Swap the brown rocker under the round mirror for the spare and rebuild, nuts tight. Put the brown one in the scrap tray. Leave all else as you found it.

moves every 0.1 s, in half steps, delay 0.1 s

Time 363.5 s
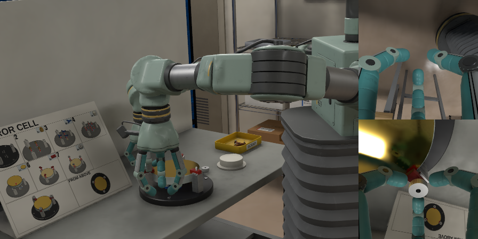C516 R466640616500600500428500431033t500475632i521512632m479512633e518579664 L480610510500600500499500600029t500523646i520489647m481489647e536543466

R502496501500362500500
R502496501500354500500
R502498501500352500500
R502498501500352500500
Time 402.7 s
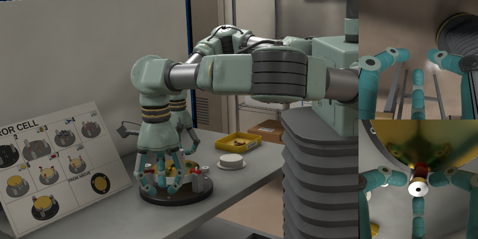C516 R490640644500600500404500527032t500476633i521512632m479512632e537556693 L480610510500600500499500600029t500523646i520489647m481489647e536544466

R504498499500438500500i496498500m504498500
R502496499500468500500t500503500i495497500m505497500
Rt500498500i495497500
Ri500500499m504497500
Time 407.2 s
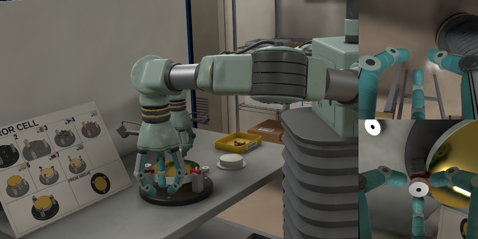C516 R490640644500600500440500420034t500475633i521513633m479513633e539580695 L480610510500600500499500600029t500523646i520489647m481489647e536544466

R504496499500354500500
R502496499500352500500
R502498499500352500500
R500498500499350502500e493464496
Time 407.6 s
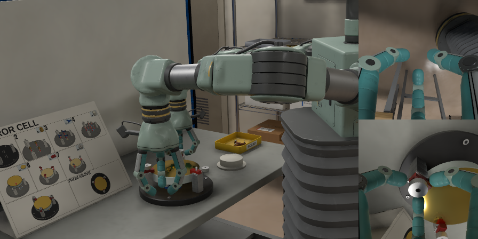C516 R491640644500600500517500401034t500475633i521513633m478513633e539575696 L480610510500600500499500600029t500523646i520489647m481489647e536544466

R502498499499350502500
R502496501500350500500
R504496501500352500500
R502496501500350500500
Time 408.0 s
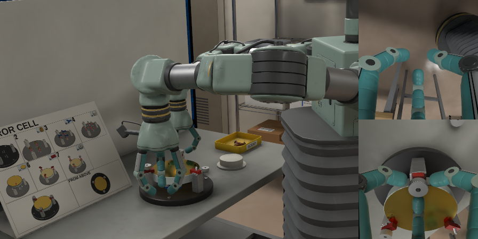C516 R491640644500600500585500447034t500475633i521513633m478513633e538570695 L480610510500600500499500600029t500523646i520489647m481489647e536544466

R502496499500350500500
R502496499500350500500
R502496499500352500500
R502496501500352500500
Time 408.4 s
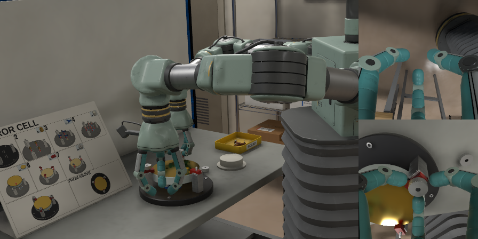C516 R491640644500600500596500527034t500475633i521513633m478513633e538566695 L480610510500600500499500600029t500523646i520489647m481489647e536544466

R502498501500352500500
R502498501500350500500
R504498499500350500500
R502498499500350500500
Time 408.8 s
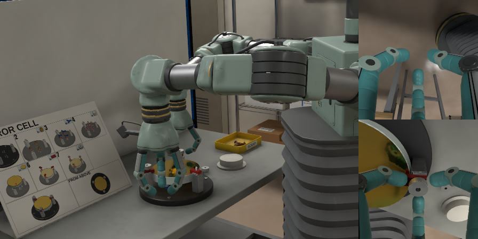C516 R490640644500600500545500590034t500475633i521513633m478513633e537563694 L480610510500600500499500600029t500523646i520489647m481489647e536544466

R502498499500350500500
R502498501500350500500
R502496501500352500500
R504496501500352500500
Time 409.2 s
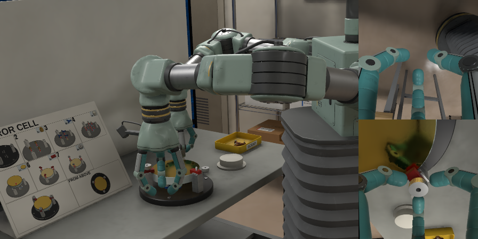C516 R491640644500600500463500593034t500475633i521513633m478513633e537559693 L480610510500600500499500600029t500523646i520489647m481489647e536544466

R502496501500350500500
R504498499500350500500
R502496501500368500500t500506500i496497500m504497500
R502496501500400500500
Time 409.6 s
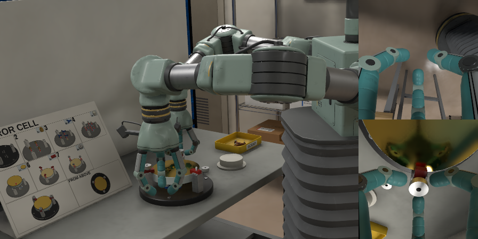C516 R491640644500600500406500535034t500475633i521513633m478513633e537557693 L480610510500600500499500600029t500523646i520489647m481489647e536544466

R502496501500438500500i496497500m504497500
Rt500503500i496497500m504498500
R502498501500488500500t500503500i498499500m504498500
Rt500498500i500500499m505498500
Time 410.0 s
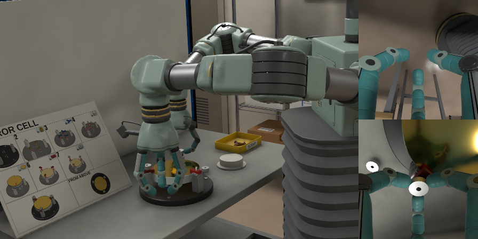C516 R491640644500600500400500500023t500481633i517510633m483510633e537556692 L480610510500600500499500600029t500523646i520489647m481489647e536544466

R502498501t500501498i496498497m503498498
Rt500503497i493496496m505497496
R502498499500508500500i494496497
R502498499500546500500i494496496
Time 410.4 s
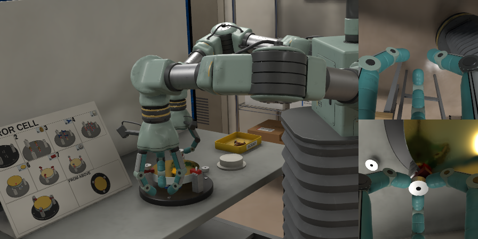C516 R490640645500600500400500499021t500481632i517510632m485508632e537556692 L480610510500600500499500600029t500523646i520489647m481489647e536544466

R504498499500592500500i494497496m505498496
R504498499500628500500m505497497
R504498499500644500500i494497497e499514502
R502498499500648500500t500504498i493496497m506497497
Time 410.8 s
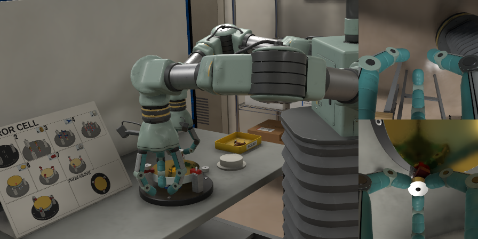C516 R491640645500600500411500546021t500481632i516509632m485509632e537558693 L480610510500600500499500600029t500523646i520489647m481489647e536544466

R502498499500648500500t500505498i492496496m507496496
R502498499500650500500t500505497i491495495m508496495
R502498501500650500500
R502498501500650500500
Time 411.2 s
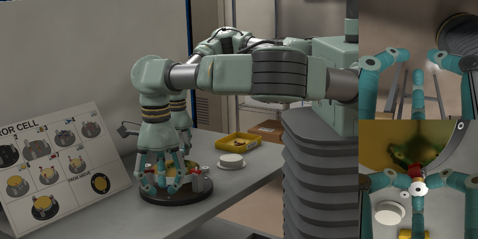C516 R491640644500600500474500597020t500482632i516509632m485508632e537561694 L480610510500600500499500600029t500523646i520489647m481489647e536544466

R502498501502650501500
R502498501502650501500i492496495
R502498501502650501500
R502498501499650502500
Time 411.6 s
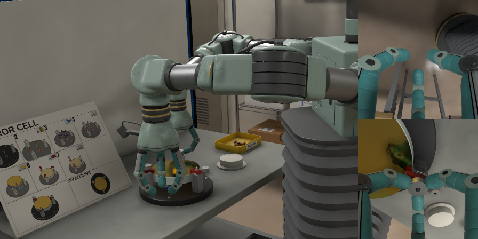C516 R491640644500600500555500584020t500481632i516509632m485508632e538564694 L480610510500600500499500600029t500523646i520489647m481489647e536544466

R502498501499650502500
R502498501500648500500
R502498501500648500500
R502498501500650500500e497518497
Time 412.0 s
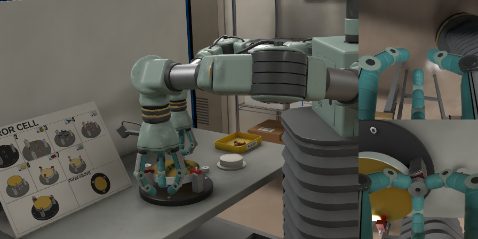C516 R491640644500600500599500516020t500481632i515509632m485508632e538569695 L480610510500600500499500600029t500523646i520489647m481489647e536544466

R502498501500650500500
R502498501500650500500
R504498501500650500500
R504498501500650500500
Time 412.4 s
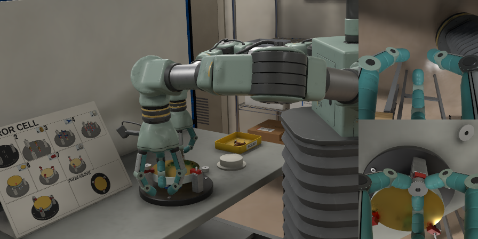C516 R491640644500600500578500437020t500481632i515509632m485508632e539572696 L480610510500600500499500600029t500523646i520489647m481489647e536544466

R504498501500650500500
R502498501500650500500
R502498501500650500500
R502498501500650500500
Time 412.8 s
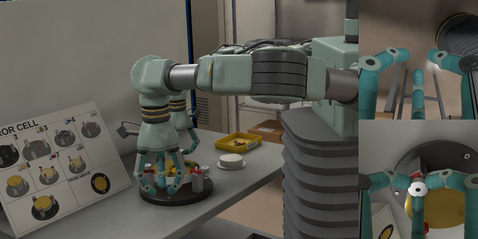C516 R490640644500600500505500400020t500482631i515509632m485508632e539576696 L480610510500600500499500600029t500523646i520489647m481489647e536544466

R502496499500644500500t500504498i493497496m506497497
R504496499500616500500t500501499i498499499m502499499
R504496499500582500500t500499500i501500500m499500500
R504498499500544500500t500498500i502501500m498501500
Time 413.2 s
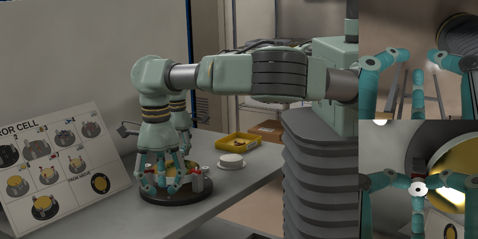C516 R490640644500600500435500424021t500481632i516510632m484509632e539581695 L480610510500600500499500600029t500523646i520489647m481489647e536544466

Rt500497500i502501500m498501500
Rt500496500i503502500m497502500
hold
Rm498501500
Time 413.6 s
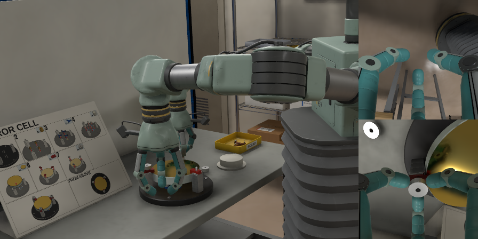C516 R491640644500600500426500433028t500477632i519511632m481511632e539581695 L480610510500600500499500600029t500523646i520489647m481489647e536544466

Rt500499500i502501500m498501500
R502496501499476502500
R502496501499432502500t500499501
R502496501500388500500m499501500
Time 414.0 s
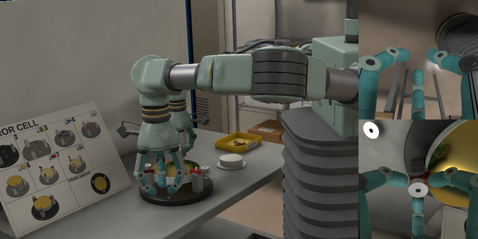C516 R491640644500600500430500429032t500476632i521512632m479512632e540581696 L480610510500600500499500600029t500523646i520489647m481489647e536544466

R502498501500362500500
R502498501500354500500
R502498501500352500500
R502496501500352500500
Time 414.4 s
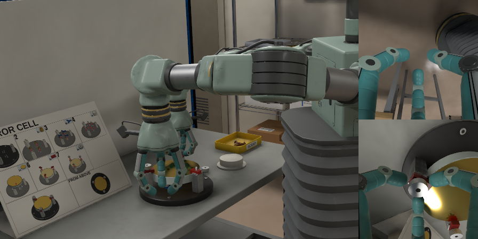C516 R491640644500600500496500400033t500475633i521512632m478513632e539576696 L480610510500600500499500600029t500523646i520489647m481489647e536544466

R502496501500350500500
R502496501500350500500e493466496
R502498499500350500500
R502496499499352502500
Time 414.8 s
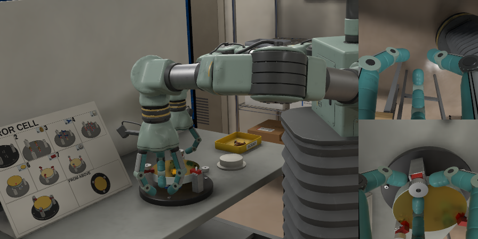C516 R490640645500600500572500430033t500475633i521512632m478513632e539571696 L480610510500600500499500600029t500523646i520489647m481489647e536544466

R502496499500352500500
R502496501500350500500
R502496501500350500500
R502498499500350500500
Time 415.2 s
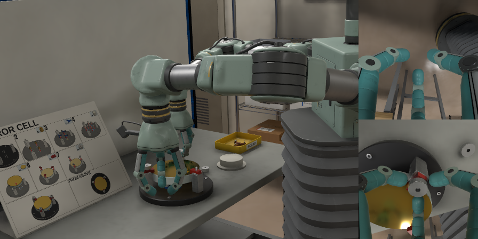C516 R491640644500600500600500507033t500475633i521512632m478513632e538567695 L480610510500600500499500600029t500523646i520489647m481489647e536544466

R502498499500352500500
R502498499500352500500
R502496499500350500500
R502496499500350500500
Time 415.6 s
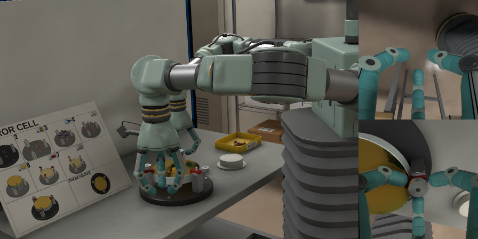C516 R491640644500600500562500578033t500475633i521512632m478513632e537564694 L480610510500600500499500600029t500523646i520489647m481489647e536544466

R502498499500350500500
R502498501500350500500
R502498501500350500500
R502498501500352500500
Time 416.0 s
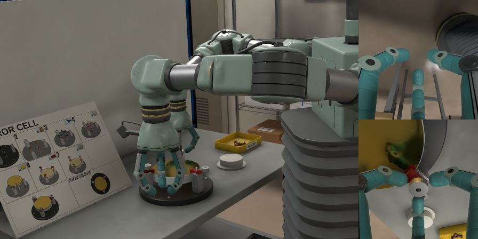C516 R490640644500600500483500599033t500475633i521512632m478513632e537561693 L480610510500600500499500600029t500523646i520489647m481489647e536544466

R502498499500352500500e493478490
R502498499500352500500
R504496499500350500500
R502496501500368500500t500506500i496498500m504498500
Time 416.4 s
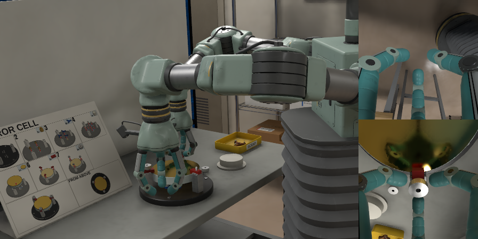C516 R490640644500600500416500554033t500475633i521512632m478513632e537557692 L480610510500600500499500600029t500523646i520489647m481489647e536544466

R502498501500400500500
R502496501500438500500i496497500m504498500
R502498499500468500500t500503500i496497500m504497500
Rt500498500i496497500m504497500
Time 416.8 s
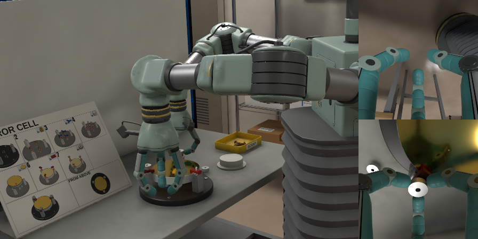C516 R490640644500600500400500502024t500480633i517510632m482511632e536555692 L480610510500600500499500600029t500523646i520489647m481489647e536544466

Ri498499500m504497500
R502498501t500502498i498499498m503499498
Rt500505497i495497496m506497496
R504498499500508500500t500508496i491495494m509495493
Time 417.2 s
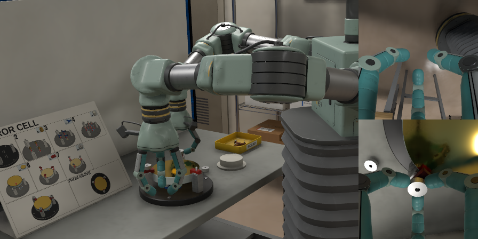C516 R490640644500600500400500499021t500480632i516509632m484509632e536555692 L480610510500600500499500600029t500523646i520489647m481489647e536544466

R502496499500548500500t500506497
R502496499500592500500
R502496499500628500500
R502496499500642500500t500506497
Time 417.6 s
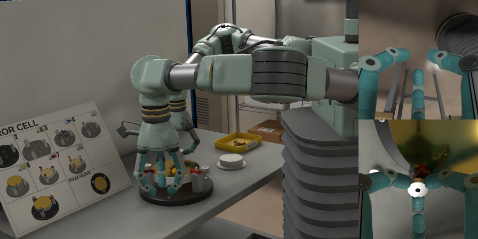C516 R490640644500600500407500537020t500481632i515508632m484509632e536557692 L480610510500600500499500600029t500523646i520489647m481489647e536544466

R504496499500648500500t500507496i490495493m510494493
R504496499500650500500t500508495i488494492m511493492
R504496499500650500500m512493492
R502496499500650500500
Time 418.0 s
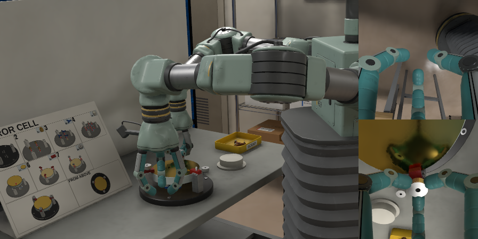C516 R490641644500600500465500594019t500482631i515508632m485509632e537560693 L480610510500600500499500600029t500523646i520489647m481489647e536544466

R502494499500650500500m511493492e498514499
R502494499500650500500
R502494499502650501500
R502496499502648501500
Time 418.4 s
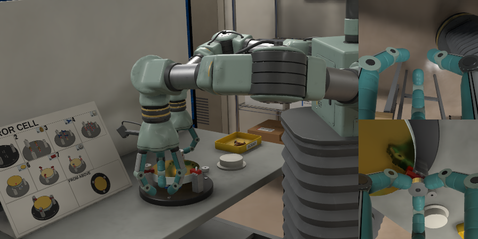C516 R491640644501600500546500589019t500482632i515508632m485509631e537563694 L480610510500600500499500600029t500523646i520489647m481489647e536544466

R502496499502648501500
R502494499499650502500
R502494499499650502500i487495491
R502496499500650500500
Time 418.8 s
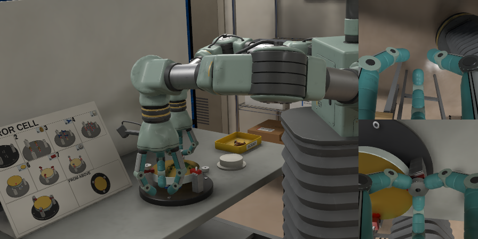C516 R491641644500600500597500526019t500482632i515508632m485509631e538567695 L480610510500600500499500600029t500523646i520489647m481489647e536544466

R502496499500650500500
R502496499500650500500
R502496499500650500500
R502496499500650500500
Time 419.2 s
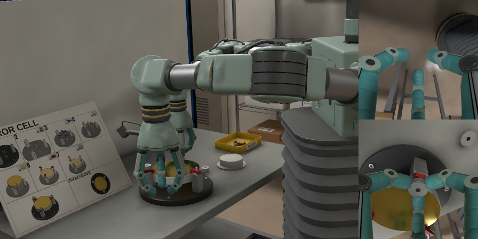C516 R491641644500600500584500445019t500482632i515509631m485509631e539571696 L480610510500600500499500600029t500523646i520489647m481489647e536544466

R502496499500650500500
R502496499500650500500
R502496499500648500500
R502496499500650500500e497520495
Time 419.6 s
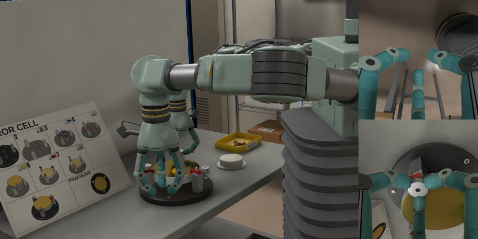C516 R490641644500600500516500401019t500482632i516507631m486510631e539576696 L480610510500600500499500600029t500523646i520489647m481489647e536544466

R502496499500650500500t500508495i486497492m509491493
R502496499500644500500
R502496501500616500500i485500492m507487493
R499496502500584500500
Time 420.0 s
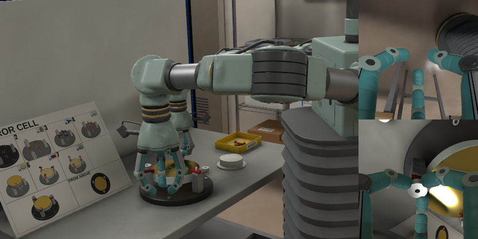C516 R491641644500600500441500419019t500482631i515505631m488515631e539579695 L480610510500600500499500600029t500523646i520489647m481489647e536544466

R501496502500548500500i486502493m505483493
hold
Ri486503493m505482492
hold
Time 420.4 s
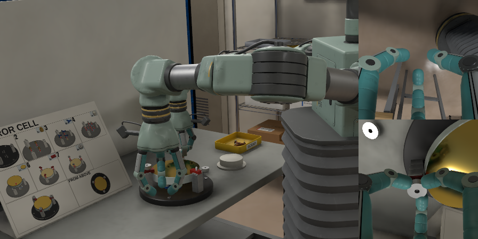C516 R491641644500600500426500433018t500482631i515505631m487513632e539581695 L480610510500600500499500600029t500523646i520489647m481489647e536544466

Ri485504493m505482492
hold
Rt500504498i494500497m504492497
Rt500500499i500499500m501500500
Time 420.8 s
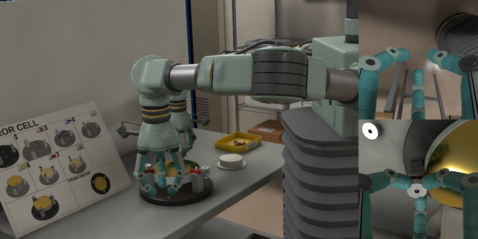C516 R491641644500600500426500433018t500482631i514505631m486512632e539581695 L480610510500600500499500600029t500523646i520489647m481489647e536544466

Rt500498500i501500500m500501500
Rt500497500i502501500m498501500
Rt500496500i502502500m497501500
Rt500495500i505506499m494501499
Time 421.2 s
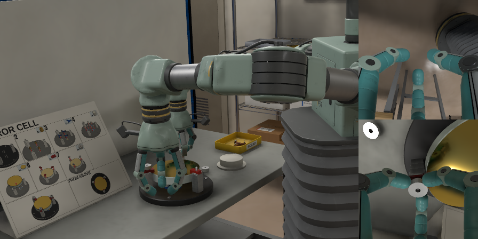C516 R491640644500600500426500433025t500479632i518505632m485515633e540580696 L480610510500600500499500600029t500523646i520489647m481489647e536544466

Ri506507500m493500499
Rt500497501i505507501m495499500
Ri502504501m497498501
Ri500501501
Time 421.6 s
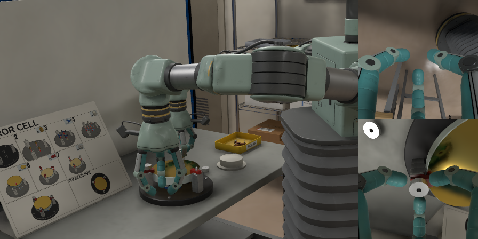C516 R491640644500600500426500433036t500474632i523513632m478514632e540580696 L480610510500600500499500600029t500523646i520489647m481489647e536544466

R502486499500484500500
R500468500500454500500
R508452507500418500500
R525450520500386500500
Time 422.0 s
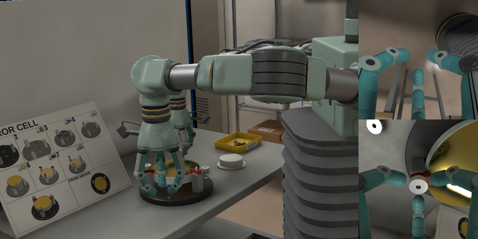C516 R491637645500600500440500420036t500474633i523513632m478513633e539577696 L480610510500600500499500600029t500523646i520489647m481489647e536544466

R547460533500366500500
R564476544500356500500
R571496548500352500500
R569512548500350500500
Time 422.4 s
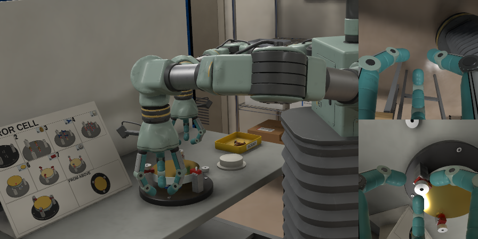C516 R499632651500600500513500401036t500474633i523513632m478513633e547571703 L480610510500600500499500600029t500523646i520489647m481489647e536544466

R562532543500350500500
R554550537501350498500
R542566529501352498500
R532578520500352500500e514510508
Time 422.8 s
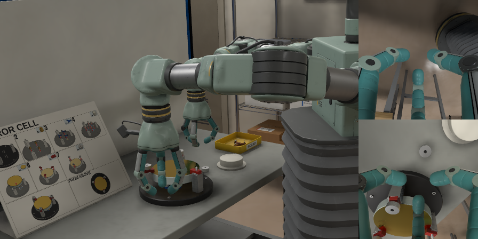C516 R508639657500600500582500443036t500474633i523513632m478513633e555571709 L480610510500600500499500600029t500523646i520489647m481489647e536544466

R522578511500360500500e502512501
R515572505499374502500
R508554500500406500500
R504532499500444500500
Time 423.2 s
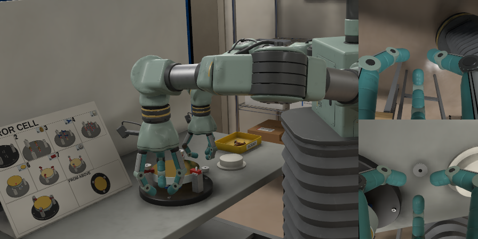C516 R510652659500600500599500512036t500474633i523513632m478513633e556573709 L480610510500600500499500600029t500523646i520489647m481489647e536544466

hold
hold
hold
hold
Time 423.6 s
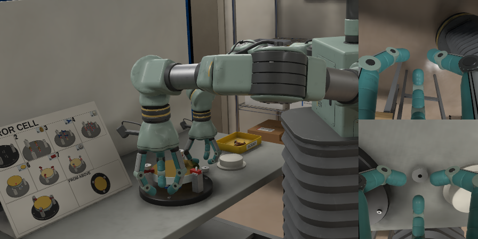C516 R510654659500600500597500523036t500474633i523513632m478513633e555573709 L480610510500600500499500600029t500523646i520489647m481489647e536544466

R506508500
R508520500
R508532502
R505538504
R503534503
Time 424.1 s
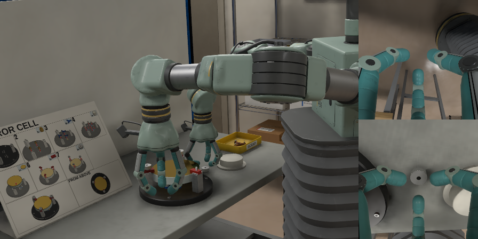C516 R511657659500600500597500523036t500474633i523513632m478513633e556576709 L480610510500600500499500600029t500523646i520489647m481489647e536544466

R504528501
R502516499
hold
hold
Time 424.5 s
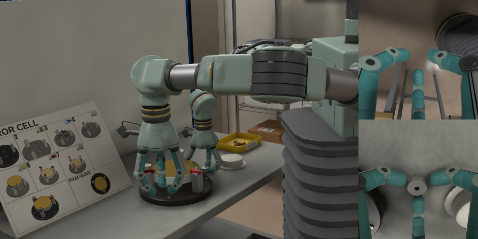C516 R511662659501600500597499523036t500474633i523513632m478513633e555578708 L480610510500600500499500600029t500523646i520489647m481489647e536544466

Rt500505500i496498500m504497500
hold
Rt500505500i496498500m504497500
Rt500503500i496498500m505497500
